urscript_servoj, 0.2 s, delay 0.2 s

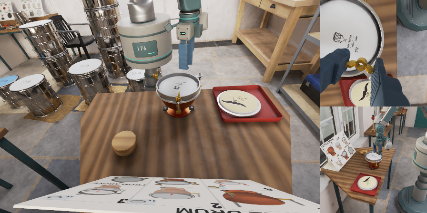R joints -23 38 109 -1 34 -39, 512 200 198, 0 -1 -100, -89 46 0, 39. Torso joints 255. Base. Camera 1077 107 476, -75 -5 -66, 2 99 -10
servoj([-0.3975, 0.6563, 1.8985, -0.0150, 0.5878, -0.6879])
rq_move(144)
set_torso([0.255])
set_base([0.000, 0.000, 0.0000])

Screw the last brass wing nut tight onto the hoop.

servoj([-0.4919, 0.7102, 1.8363, -0.0030, 0.5910, -0.7560])
rq_move(161)
set_base([0.000, 0.000, -0.0001])
